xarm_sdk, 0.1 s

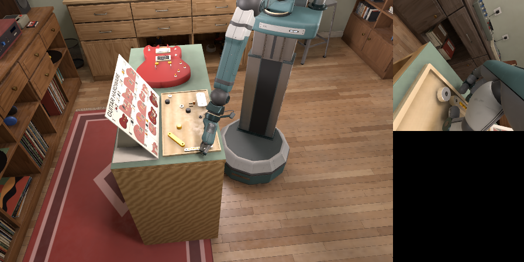R 719 -111 869, 10 -35 -93, 96 28 0, 15, tips 17 26 106, 17 70 108, 6 43 74. Base. Camera 1381 177 1728, -63 -30 -72, -41 91 -2
arm.set_servo_cartesian([718.6, -111.4, 868.8, 179.9, 21.2, 106.4])
arm.set_gripper_position(134)
arm.move_thumb(17.2, 26.4, 106.2)
arm.move_index(17.0, 69.6, 107.8)
arm.move_middle(6.0, 43.4, 74.1)
base.move(0.0, 0.0, 0.0)

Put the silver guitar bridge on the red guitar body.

arm.set_servo_cartesian([706.6, -112.8, 867.1, 180.1, 15.6, 99.5])
arm.set_gripper_position(119)
arm.move_index(17.8, 66.5, 107.0)
arm.move_middle(6.0, 43.5, 73.6)
base.move(-0.1, 0.0, 0.0)
